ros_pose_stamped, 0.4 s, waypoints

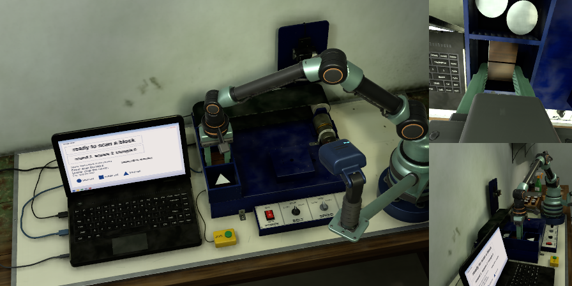R 446 258 33, 0 0 -100, -70 -71 0, 37. Camera -322 1237 1482, 42 -53 -74, -82 -58 -5
pose: {position: {x: 0.4459, y: 0.2582, z: 0.0334}, orientation: {x: 0.925, y: -0.380, z: 0.000, w: 0.000}}
gripper: {position: 0.0368}

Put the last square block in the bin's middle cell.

pose: {position: {x: 0.4449, y: 0.2583, z: 0.0324}, orientation: {x: 0.923, y: -0.385, z: 0.000, w: 0.000}}
gripper: {position: 0.0518}
